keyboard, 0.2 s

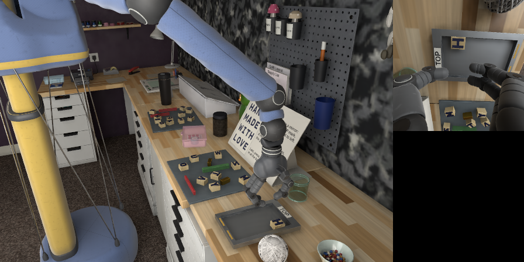R 216 643 838, 0 100 0, -95 0 -31, 40, tips 0 -32 159, 15 31 160, -15 30 161. Base. Camera 1460, -2 41 91, 100 4 0

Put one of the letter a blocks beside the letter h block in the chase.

> a22 r4 w51 i1 e2
